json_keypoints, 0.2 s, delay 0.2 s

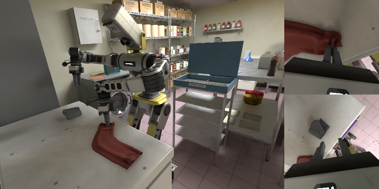R 374 -250 1031, 16 7 -98, -67 -72 -16, 44. L 389 104 867, 5 5 -100, -69 -72 -7, 6. Base. Camera 717 722 1266, -66 -67 -34, -70 71 -6
{"right": {"points": [354.5, -258.3, 1149.4, 395.5, -227.1, 1036.4, 352.2, -273.6, 1026.1]}, "left": {"points": [383.1, 98.2, 986.3, 379.9, 94.5, 865.6, 398.1, 113.5, 867.5]}, "base": [0.0, 0.0, 0.000]}

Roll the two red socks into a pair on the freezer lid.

{"right": {"points": [355.1, -258.1, 1149.3, 396.0, -227.0, 1036.2, 352.7, -273.4, 1026.0]}, "left": {"points": [384.9, 101.1, 982.3, 381.7, 97.2, 861.7, 399.9, 116.5, 863.5]}, "base": [-0.1, 0.0, 0.000]}
